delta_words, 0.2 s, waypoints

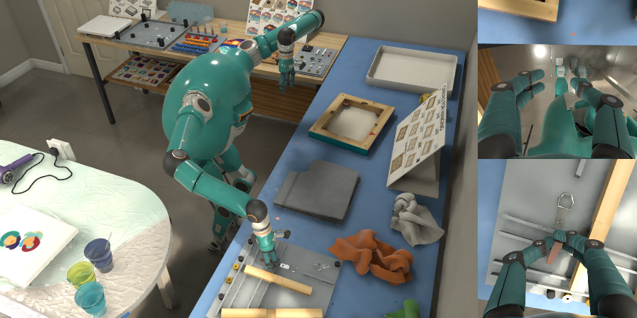R 40 1194 807, 22 97 -11, -5 -10 -99, 4, tips 0 -13 144, 12 2 144, -12 15 147. L 140 975 1535, 1 100 0, -46 1 -89, 40, tips 0 29 146, 12 -28 147, -12 -28 147. Base. Camera 2027, -4 67 74, 100 7 0

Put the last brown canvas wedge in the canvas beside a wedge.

R up 3 close 4t500506497i500500500m500490497 L open 1t500500500i500500500m500500500 B500500500
